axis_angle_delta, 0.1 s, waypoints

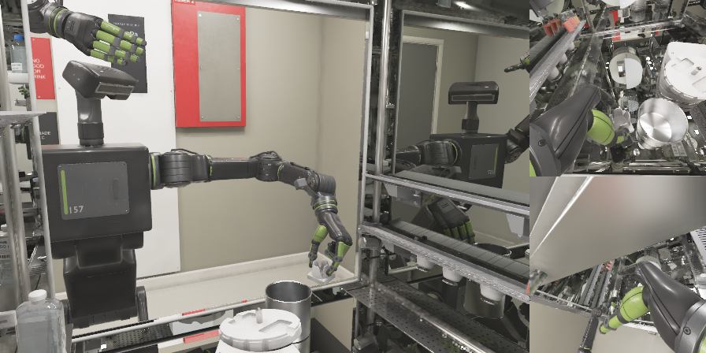R 290 105 1496, -5 95 -32, 99 -1 -17, 96, tips 15 -12 123, 21 106 124, 4 106 125, -13 107 122, -28 104 102. L 423 494 988, 9 -44 -89, -95 -30 5, 23, tips 15 -19 124, 15 -71 125, 7 -44 64, -10 -41 57, -22 -41 52. Camera 1166 13 1359, -90 40 -17, 40 91 0

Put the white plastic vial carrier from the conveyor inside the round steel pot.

right position: 0.0 0.0 0.0; rotation: 0.77 -0.63 -0.08 0.1
left position: 0.3 -2.4 2.4; rotation: 0.85 0.53 0.00 7.9; gripper: 0.9; thumb: 0.1 -1.3 -0.2; index: 0.1 1.2 -0.2; middle: 0.0 -0.1 -0.1; ring: 0.0 0.0 0.0; little: 0.0 0.0 0.0
